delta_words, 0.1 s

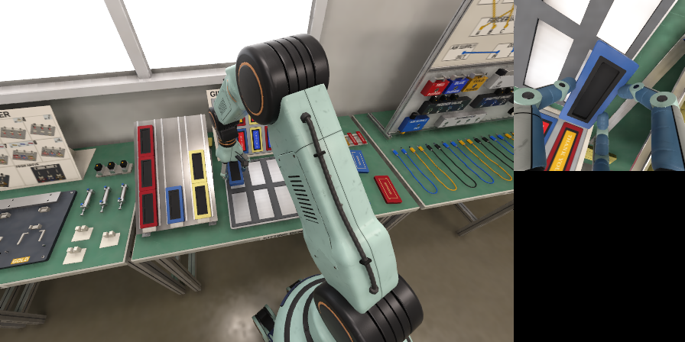R -97 623 513, 0 100 0, -98 0 -19, 57, tips 0 -43 147, 25 21 145, -26 22 145. Base. Head -34 51. Camera 1525, 0 77 63, 100 0 0

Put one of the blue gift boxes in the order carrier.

R down 18 away 15 tipaway 0 close 15t500517497i494491497m506491497
